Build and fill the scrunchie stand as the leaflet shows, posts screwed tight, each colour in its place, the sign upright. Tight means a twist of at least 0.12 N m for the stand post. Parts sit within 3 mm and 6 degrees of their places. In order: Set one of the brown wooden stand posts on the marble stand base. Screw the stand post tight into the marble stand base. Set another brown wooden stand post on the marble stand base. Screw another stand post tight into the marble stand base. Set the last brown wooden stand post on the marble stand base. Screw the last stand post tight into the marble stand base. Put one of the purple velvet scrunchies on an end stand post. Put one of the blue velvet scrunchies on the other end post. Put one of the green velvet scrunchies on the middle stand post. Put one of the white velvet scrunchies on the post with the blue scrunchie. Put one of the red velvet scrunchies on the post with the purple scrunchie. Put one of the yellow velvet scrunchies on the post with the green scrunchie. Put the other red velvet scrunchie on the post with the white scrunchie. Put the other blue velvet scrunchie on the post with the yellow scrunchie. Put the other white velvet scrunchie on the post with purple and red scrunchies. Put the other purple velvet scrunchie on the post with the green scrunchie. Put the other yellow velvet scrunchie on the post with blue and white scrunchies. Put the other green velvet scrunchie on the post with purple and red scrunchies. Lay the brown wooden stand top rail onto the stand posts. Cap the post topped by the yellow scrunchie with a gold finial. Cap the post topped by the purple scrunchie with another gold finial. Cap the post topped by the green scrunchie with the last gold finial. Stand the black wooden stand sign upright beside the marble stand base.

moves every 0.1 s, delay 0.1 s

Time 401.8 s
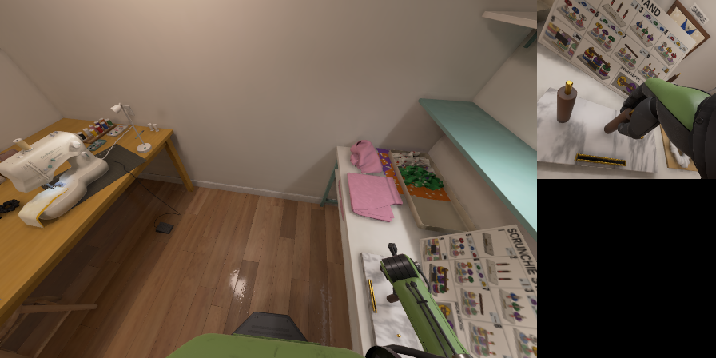C548 R614679277501600500589499454017t515530624i523563625m506561625r490543556e589622215 E505548

hold
R502500501t503511497m500497499
Rt503510498
Rt503509498
Rt502504499i500498499m500498499
Rt500500499i500499500m500500499
Rt500498500i500502500m500502500
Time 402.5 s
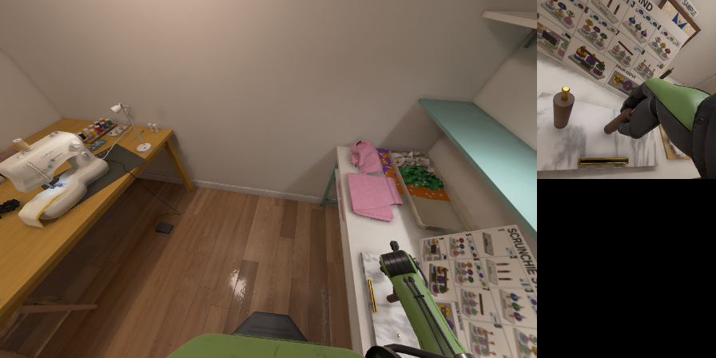C548 R614679278502600500586498450018t515529624i523564625m506561625r490543556e589623216 E505548

Rt500497500i500503500m500503500
R501500501t501497500i500505500m500504500
Rt501493500i500508500m500509500r500499502
Rt500493500i500507500m500510500r500499505
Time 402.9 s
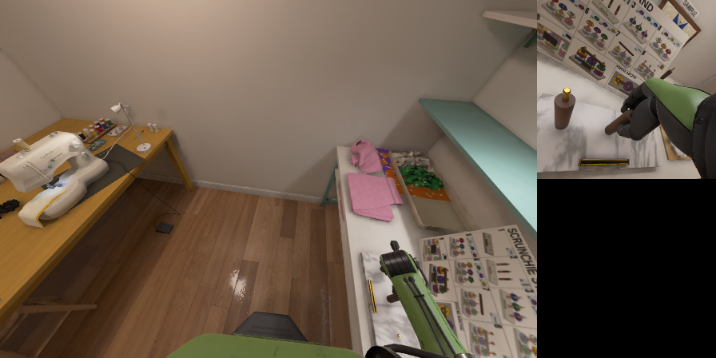C548 R614679278502600500586498450027t515525624i523569625m506566625r490543556e589623216 E505548

Ri500505500r500499505
Rr500499505
Rr500499505
R500500500500498500500r500499504
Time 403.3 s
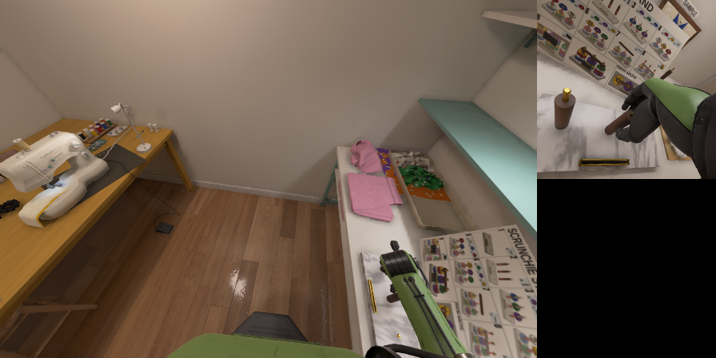C548 R614679278502600500587498450039t515520624i523573625m506574625r490542563e589623216 E505548

R500500500500495500500r500499503
R500500500500490501500r500499502
R500500499500484501500
R500500500501481501500
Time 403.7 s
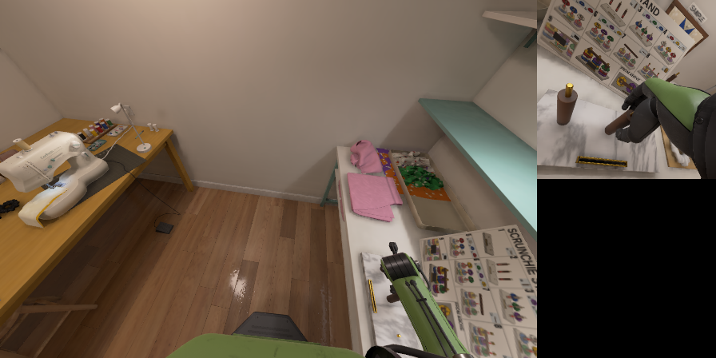C548 R614679278501600500593499463039t515520624i523573625m506574625r490540566e590621213 E505548

R500500500501480501500
R499500500500480501500
R499500500500480500500
R499500500500480500500
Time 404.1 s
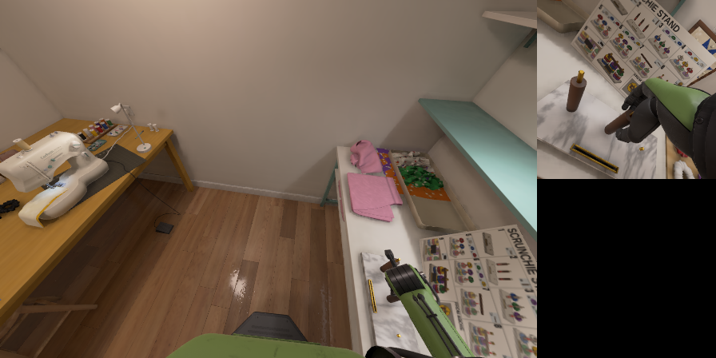C548 R614679278499600501600501492039t515520624i523573625m506574625r490540566e594616206 E505548

R500500500500480500500
R500501500501480500500
R500501500501480500500
R499500500500480500500
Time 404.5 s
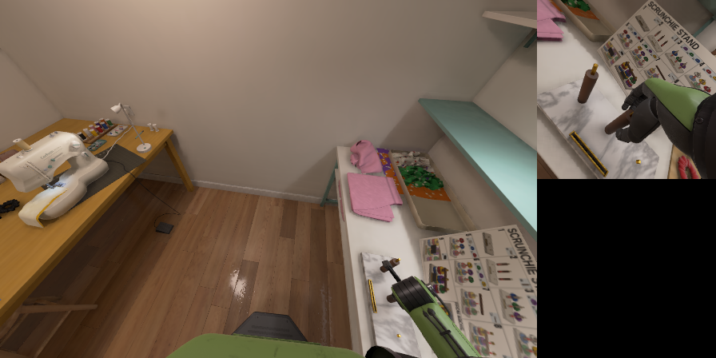C548 R614679278500600501598500521039t515520624i523573625m506574625r490540566e599609200 E505548

R499500500500480499500
R500500500500480499500
R500500500501480500500
R500500500501480500500
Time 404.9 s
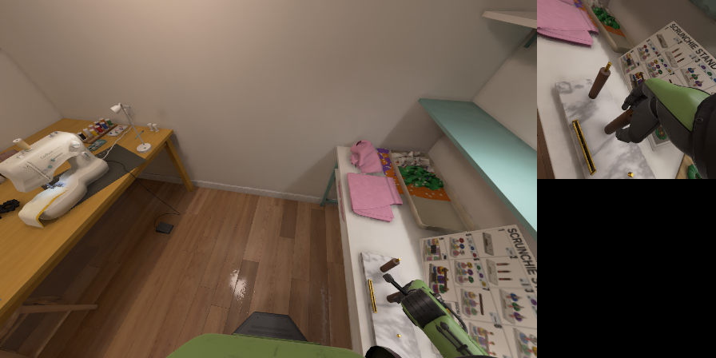C548 R614679278500600501587499549039t515520624i523573625m506574625r490540566e605601197 E505548

R500500499500480500500
R500500499500480500500
R499500500500480500500
R499500500500481500500
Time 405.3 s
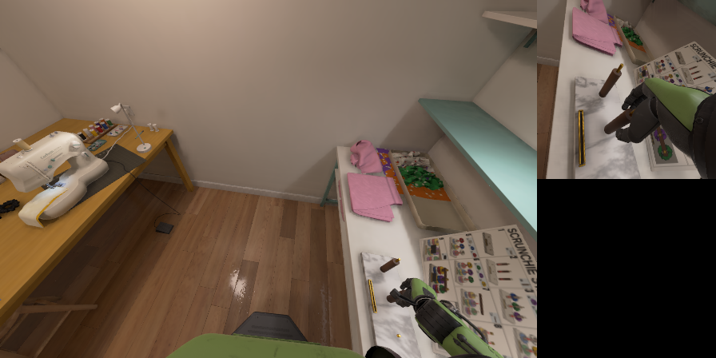C548 R613679278500600501569500573039t515520624i523573625m506574625r490540566e611591197 E505548

R500500500500481501500
R500499500499480501500
R500499500499480500500
R500500500500480500500
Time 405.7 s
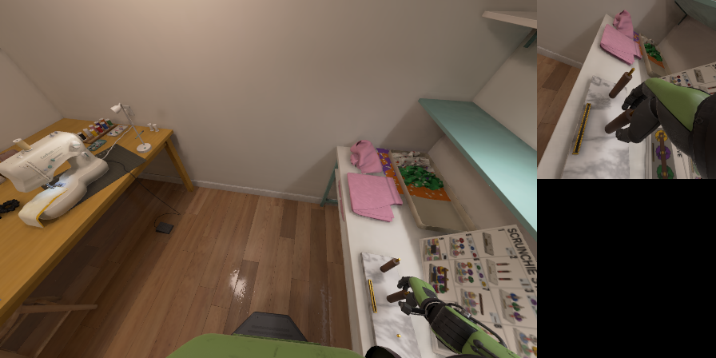C548 R613679277499600500545501589039t515520624i523573625m506574625r490540566e616583201 E505548

R500500500500480500500
R500500500500480500500
R500499500501480500500
R500499500501483500500
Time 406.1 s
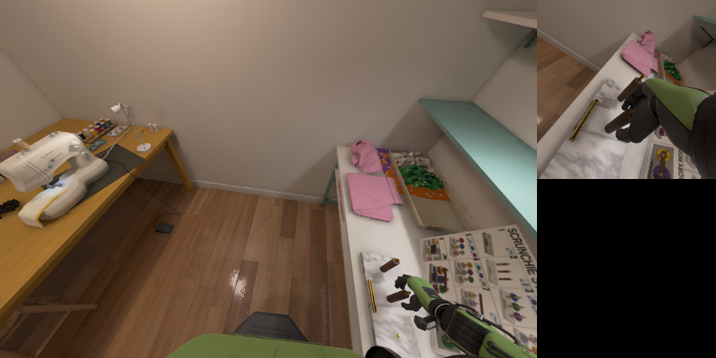C548 R613679277499600500516500599039t515520624i523573625m506574625r490540566e620577204 E505548

R500500500501488500500
R499500500501492500500
hold
hold
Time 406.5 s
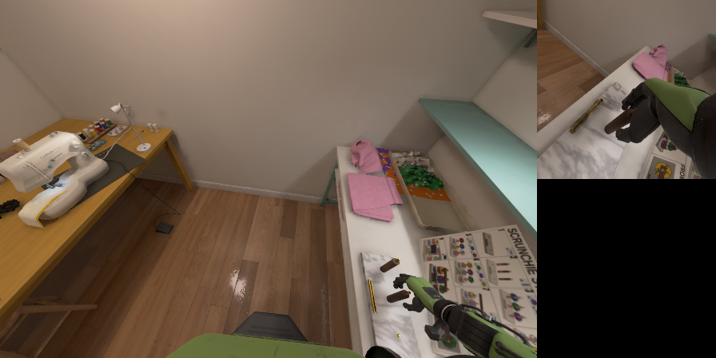C548 R613679277499600501503499600039t515520624i523573625m506574625r490540566e621576205 E505548

hold
Rt500508500i500492500m500492500
R500501501501501500500t500504500i500498500m500498500
R500501501500504500500t501518496i499491498m500492498r500500498
R500500500499507500500t500504500i500495500m500495500r499500500
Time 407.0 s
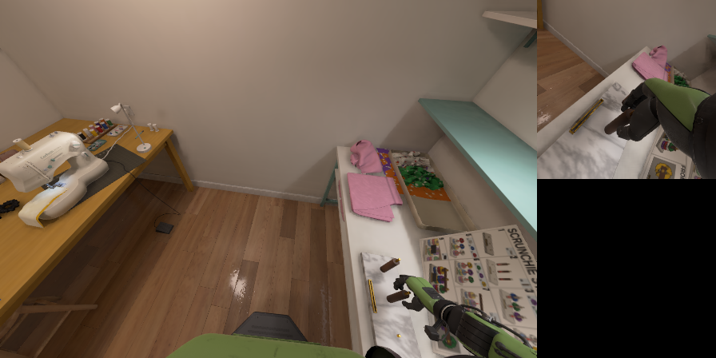C548 R613679277499600502506498600028t515526624i523569625m506569625r490540566e620577205 E505548

R500500500499512501500i500496501m500496501r500500501
R500500501499516501500t500494501i501498501m500498501r500500501
R500500501499518500500t501504499i500498499m500498499
R499499500499519500500t502523493i499488496m500489496r500500497
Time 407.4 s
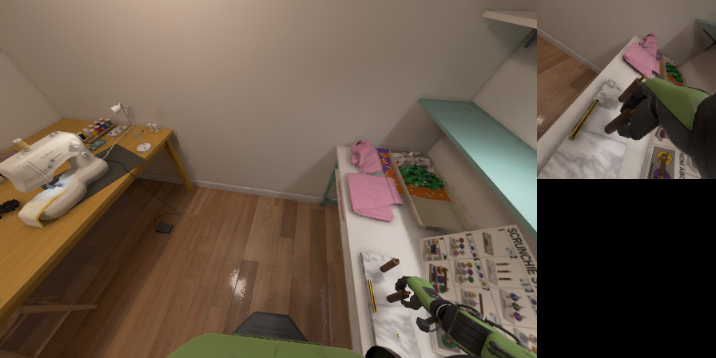C548 R613679278499600500527500596023t515527624i524564625m506565625r490540566e619579203 E505548

R499499499500519500500t504538484i498482493m499483492
R499499500500519499500t505537483i497481493m499484493r500500497
R500499501500518499500t505533486i497483494m499486494r500500497
R500499501501518500500t505528489i497485495m500488495r500500497
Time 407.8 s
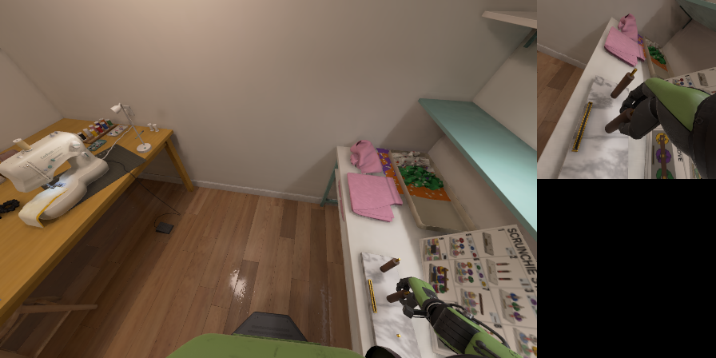C548 R613679278499600500553500585015t514532623i524562625m505561624r490540563e615585199 E505548

R500499500501519500500t505524491i498488496m500491496r500500497
R500499500500519500500t504519494i498491497m501494497r500501497
R500499500500518499500t504513496i498494498m500496498
R500499500500518499500t504509497i498495498m501498499r500501497
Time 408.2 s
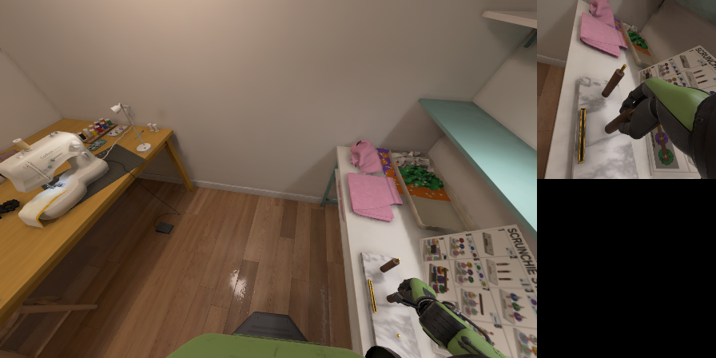C548 R613679277500600501574500568016t514531624i525562625m506561624r490541559e610593197 E505548

R500499500500519500500t503507499i498496499m500499500
R500500500500519500500t502506499i498496499r500501498
R500500501500519500500t502510497i498494498m500498499
R501500500500519500500t503511497i499493498m500497499r500501499
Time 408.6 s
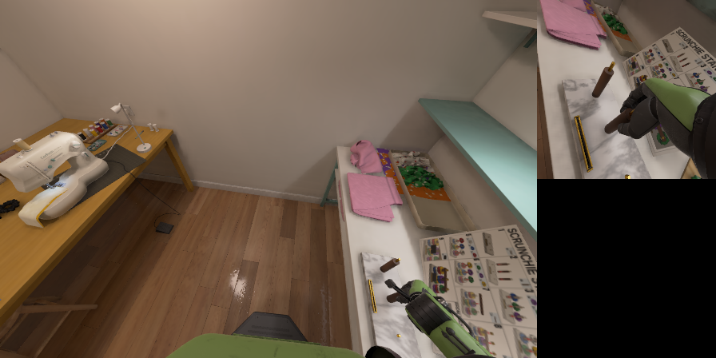C548 R613679278500600501590500544017t515530624i523563625m506562624r490542556e604602197 E505548

R501500500500518500500i499492498m500496499
R501500500499518500500t503513497i499492498m500495499
R500500500499519500500t503514496i499492498r500501500
R500500500500519500500m500497499
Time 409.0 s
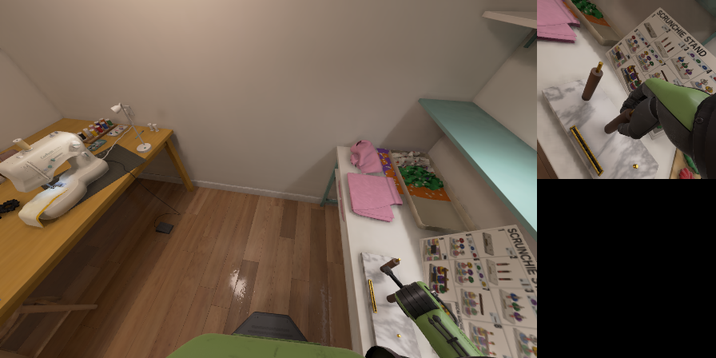C548 R614679277500600501598500518017t515530624i524562625m506560625r490543556e598610201 E505548

R501500500500518500500t502512497i499494498m500498499
R501500499500518500500t502507499i499496499m500500499
R500500500500519500500r500499501
R500500500500519500500
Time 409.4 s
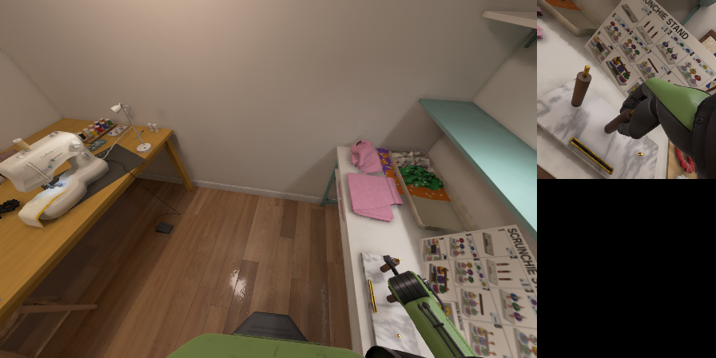C548 R614679277500600501600501491018t515529625i524562625m506561624r490543556e594616205 E505548

R500500500499519500500t502507498r500499502
R501500500499518499500i499496499m500499500
R501500500500518499500
R501499500500518498500t503507498
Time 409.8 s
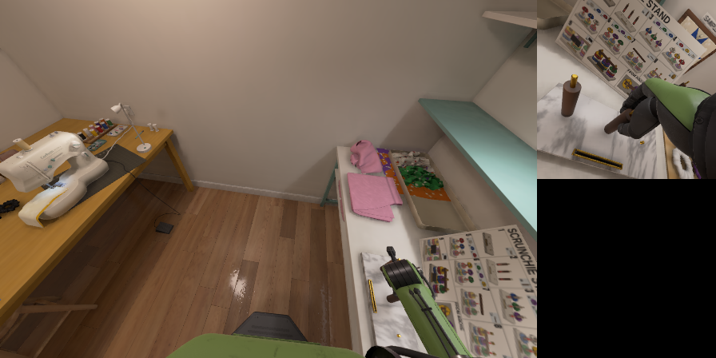C548 R614679277501600501593500464018t515529624i524562625m506561624r490542558e591621212 E505548

R500499500499515499500t503510498i499495499m500498500
R501500500499510499500t503511498r500500499
hold
Rt503510498m500499500r500501498
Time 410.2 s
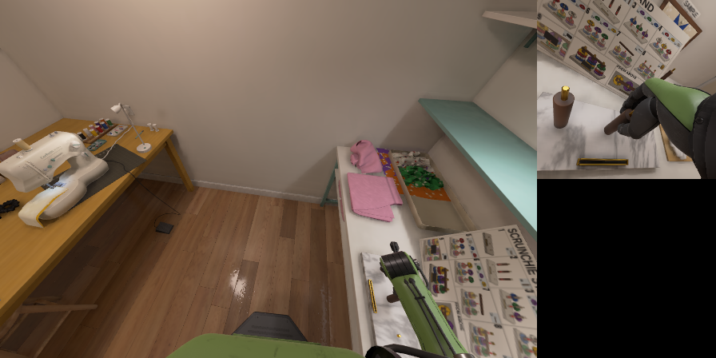C548 R614679277502600500587498450017t515529625i523562626m506561625r490542557e589623216 E505548

R501500500500500500500t503508498i499497499m500500499r500500499
Rt503506499i500498499m500501500r500500501
Rt502504499
Rt501502500i500499500m500500501r500500501
Rt500499500i500501500r500500499
Rt500498500i500502500m500502500
R500500500t500497500i500504500m500503500
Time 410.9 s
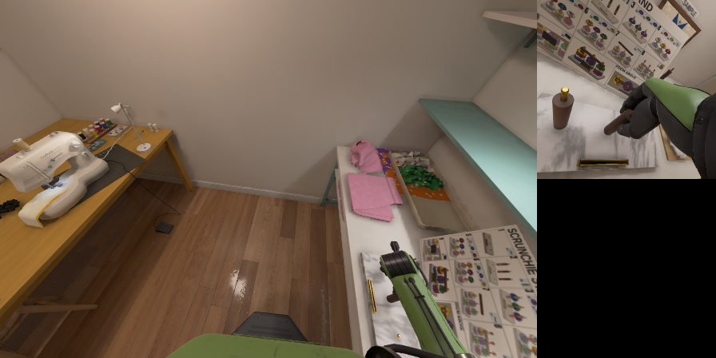C548 R614679277502600500587498450021t514526625i524563626m506562625r490543557e589623216 E505548

Rt500496500i500505500m500505500
Rt501492499i500510500m500510500r500499504
Rt501494500m500509500r500499505
Rt501497500r500499505
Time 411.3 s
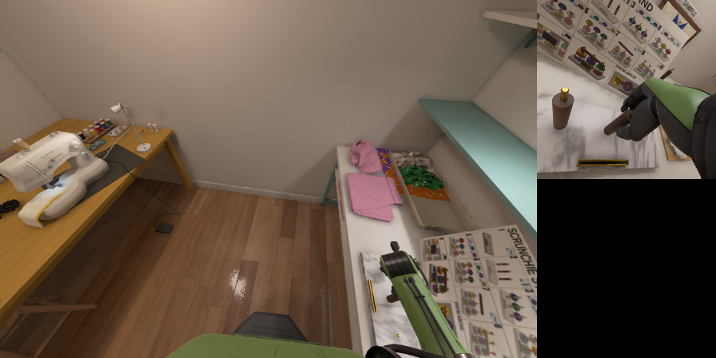C548 R614679277502600500587498450037t515520624i524572626m506571625r490542560e589623216 E505548

Rm500503500r500499505
Rr500499505
hold
hold
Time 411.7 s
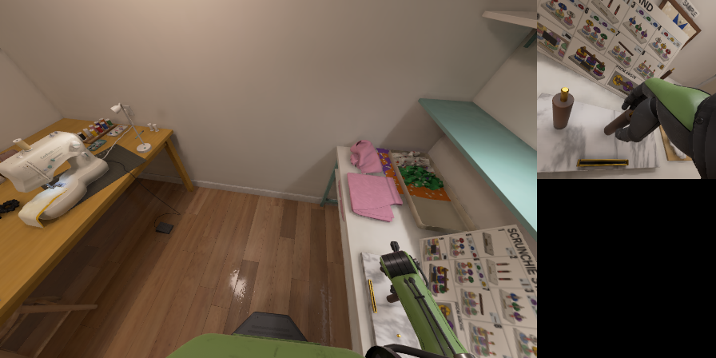C548 R614679277502600500587498450039t515520625i524574626m506574625r490540565e589623216 E505548

R500500500500497500500
R500500500500492501500
R500500500501486501500
R500500500501482501500
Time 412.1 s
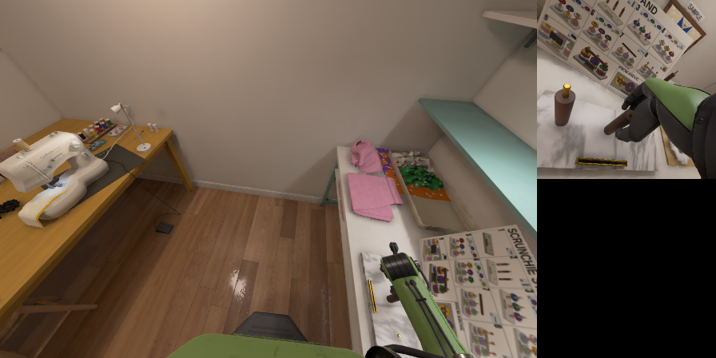C548 R614679277501600501592499460039t515520625i524574626m506574625r490540566e590621213 E505548

R500500500500481501500
R500500500500480501500
R500500500500480500500
R499500500500480500500
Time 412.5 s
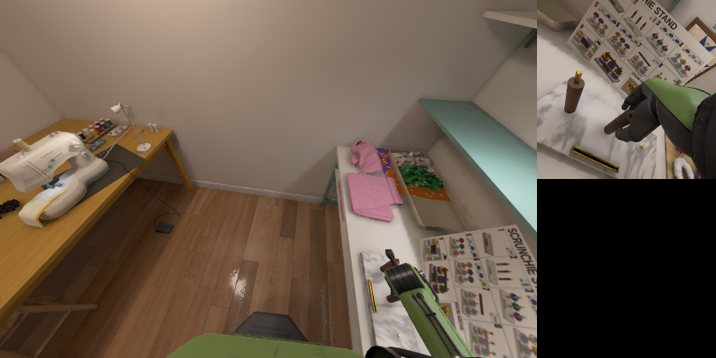C548 R614679277500600501599500488039t515520625i524574626m506574625r490540566e594616206 E505548

R499500500500480500500
R499500500501480500500
R500500500501480500500
R499500500500480500500
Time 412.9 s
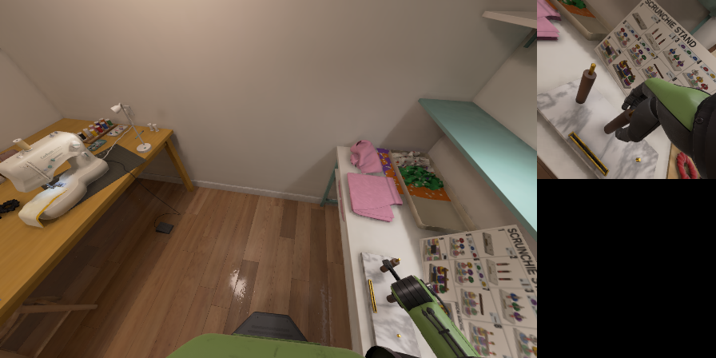C548 R614679277500600501598500518039t515520625i524574626m506574625r490540566e598610201 E505548

R499500500500480500500
R500500500501480500500
R500500500501481500500
R500500500500481500500
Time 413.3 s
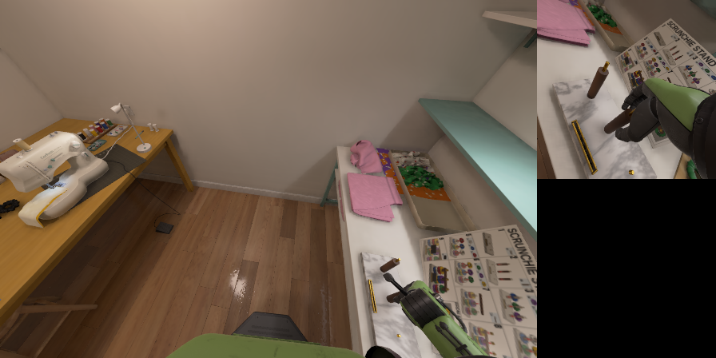C548 R614679277500600501589500546039t515520625i524574626m506574625r490540566e604601197 E505548

R500500500500480500500
R500500500500480500500
R500500500500480500500
R500500500500480501500
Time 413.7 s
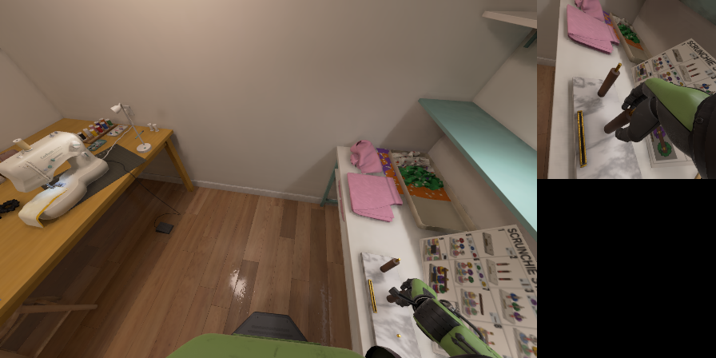C548 R613679277500600501572500570039t515520625i524574626m506574625r490540566e610592197 E505548

R500500500500480501500
R500500500499481500500
R499500500499481500500
R500500500499480501500
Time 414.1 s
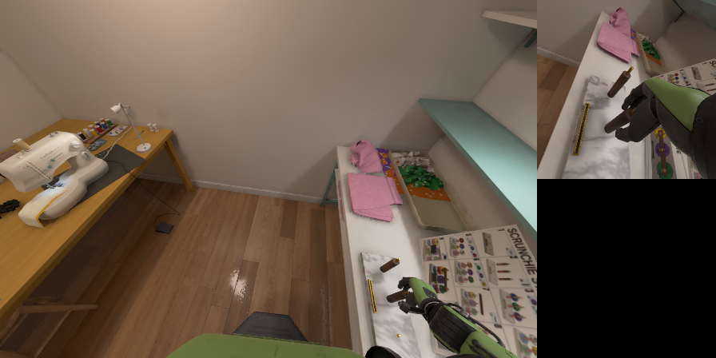C548 R613679277499600500548501587039t515520625i524574626m506574625r490540566e616584200 E505548

R500500500500480501500
R500500501500480500500
R500500500501480500500
R500500500501481500500
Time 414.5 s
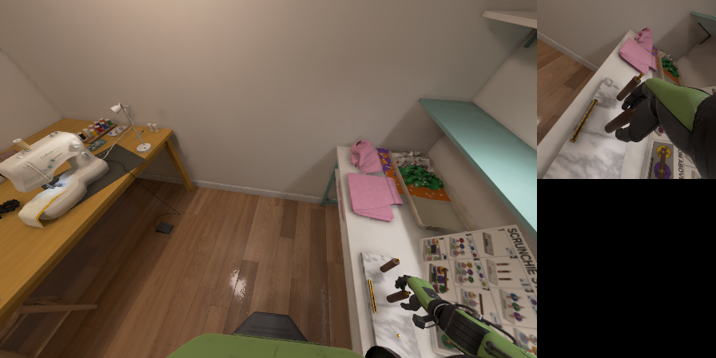C548 R613679277499600500520500598039t515520625i524574626m506574625r490540566e619578204 E505548

R500500499501485500500
R499499500501490500500
R500499500501495500500
hold
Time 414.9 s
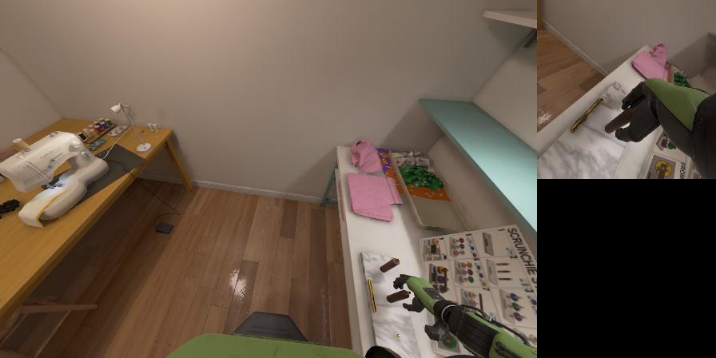C548 R613679277499600501504499600039t515520625i524574626m506574625r490540566e621576205 E505548

R500500500
hold
Rt500506500i500495500m500496500
Rt500512500i500488500m500488500
R500499500499500500500t500513498i499494499m500495499r500500499
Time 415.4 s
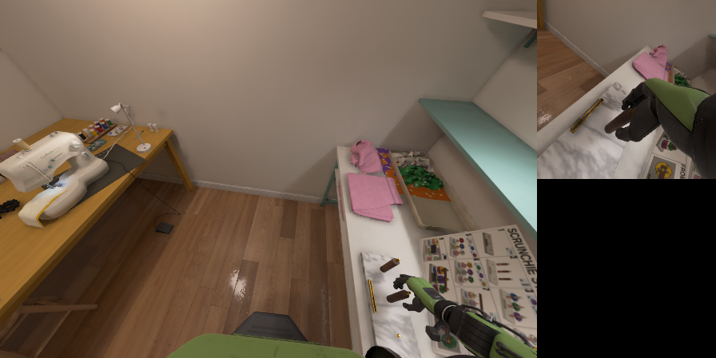C548 R613679277499600501504499600030t515524625i524569626m506570625r490540566e621576205 E505548

R499499500499503500500t500503500i500497500m500498500r500499500
R499500500499507500500t500502499i500497499m500498499r500499500
R499500500499512500500t501514496i499490498m500491498r500500499
R500500500499517500500t503529488i498484495m499484494r500500497
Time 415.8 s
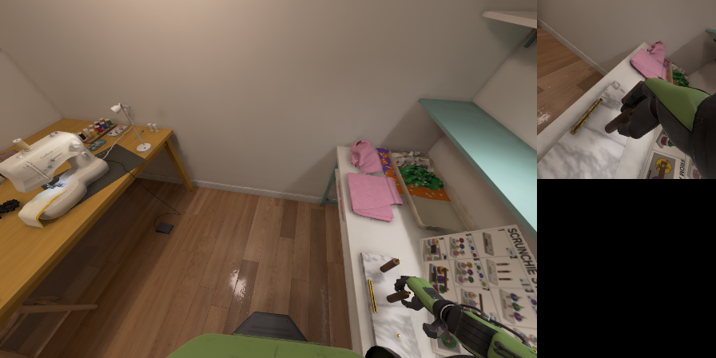C548 R613679277499600500514500599019t515531624i524565625m506564624r490540566e620576205 E505548

R500500500499519500500t504535484i497481493m499484493
R500499500500519500500t504527489i498485495m499489495r500500497
R500499500500518500500t503519493i498488496m500492497r500500497
R500500500500518500500t503515495i499491498m500494498
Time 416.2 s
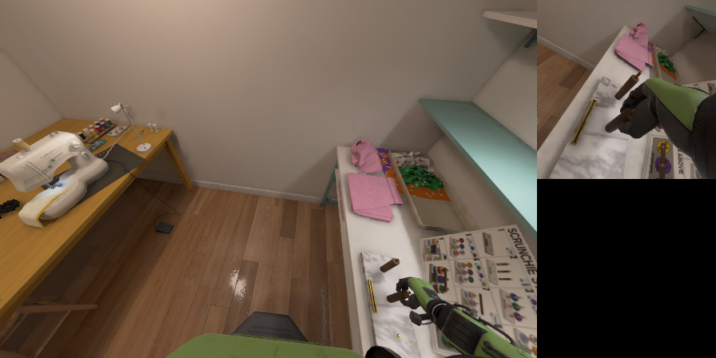C548 R613679277498600499540501592015t515532624i524563625m506562624r490540562e618581201 E505548

R500500500501519499500t502513496i498492498m500495499r500500497
R500499500501519499500t502511497i499493498m500497499r500501497
R500500500501519499500t502510497
R500500500501519500500t502507498i499495498m500498499r500501498
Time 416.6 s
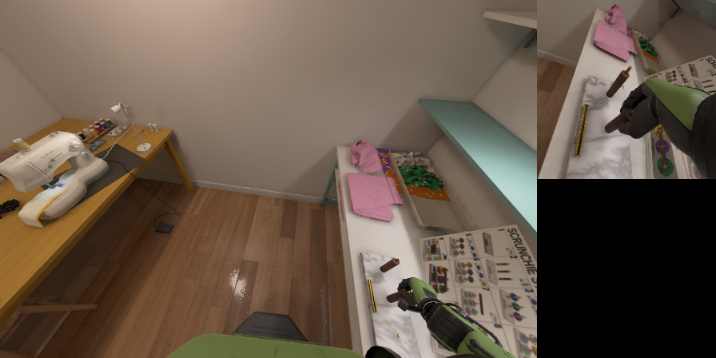C548 R613679277499600501564500577017t515531624i524563625m506562624r490541558e613589198 E505548

R499500500500518500500i499496499m500499500r500501498
R499500500500518499500
R500500500500519500500t502509498i498494499m500498499r500501499
R500500501500519500500i498493498m500497498r500502499
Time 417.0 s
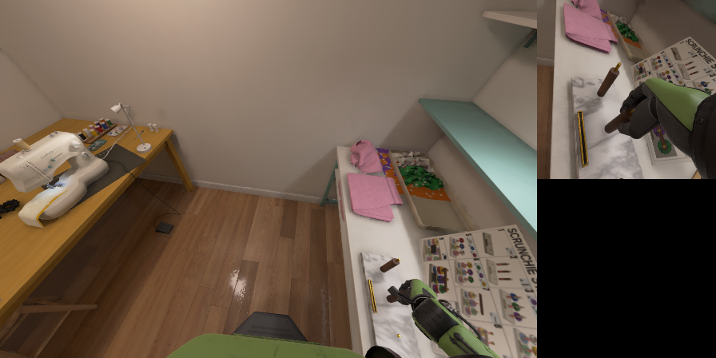C548 R613679277500600501583500557017t515531624i524564625m506563625r490542556e607597197 E505548

R500500501500518500500t502510497m500496498
R500500500500518500500m500497499
R500500500500519500500
R500500500499519500500
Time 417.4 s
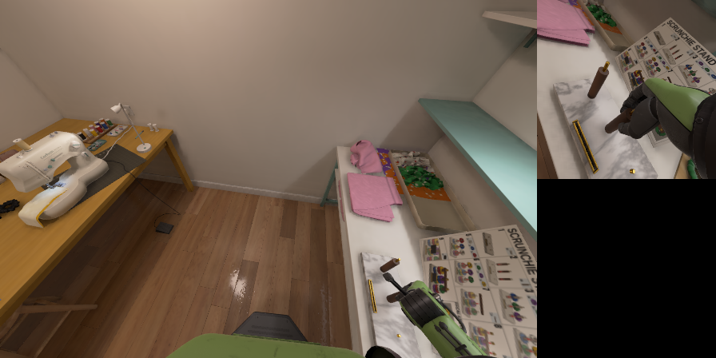C548 R613679277499600501595500532017t515531624i524563625m506563624r490543556e601606198 E505548

R501499500499518500500t502511497i499493498
R501499500500518500500m500496499
R501500500500519500500
R501500500500519500500t502513496i499493498
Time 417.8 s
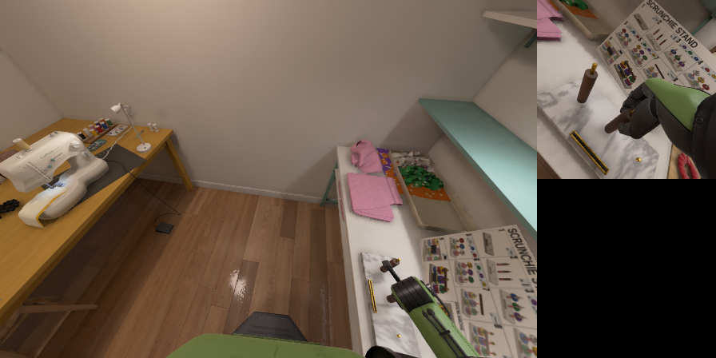C548 R614679277499600501600501505017t515531624i524563625m506562624r490543556e596613203 E505548

R501500500500519500500t502512497m500497499
R501500500500519500500t502511497i499494498m500498499
R501500500499518500500t503512497
R501500500499518499500t503513496i499494498m500497499
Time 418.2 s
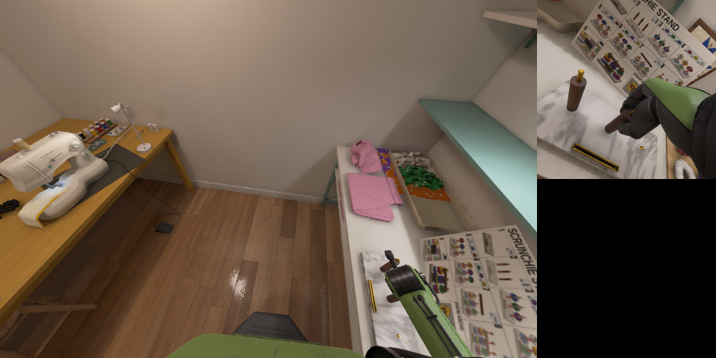C548 R614679277500600501597500477017t514530624i524562625m506562624r490543556e592619209 E505548

R501500500500519499500t503515496i499493498
R501500500500518499500
R501500500500514499500
R501500500499510499500t504513496
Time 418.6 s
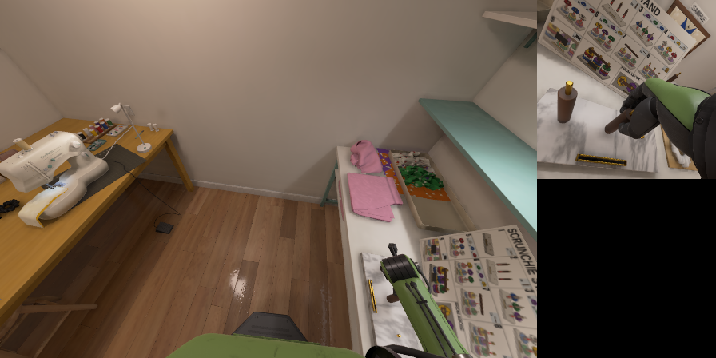C548 R614679277502600501589499454017t514531624i524562625m506562625r490543556e589622215 E505548

hold
Rt504512497i498494498
Rt504511497
hold
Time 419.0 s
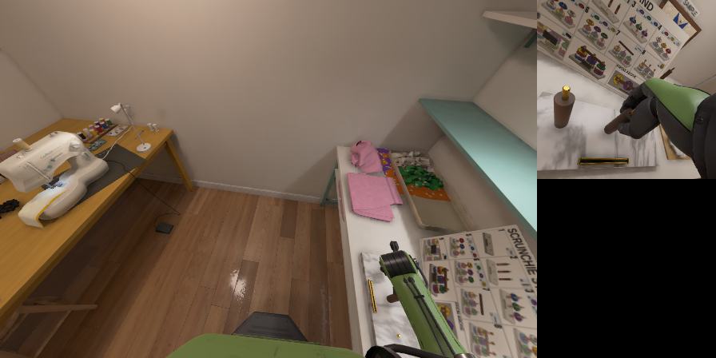C548 R614679277502600500587498450017t515530624i524563625m506562625r490543556e589623216 E505548

Rt502508498i499496499m500498499
Rt500503500i500498500m500499500
Rt500499500i500501500m500501500
Rt500498500i500502500m500503500
Rt500497500i500504500m500504500
Rt500497500i500505500m500505500
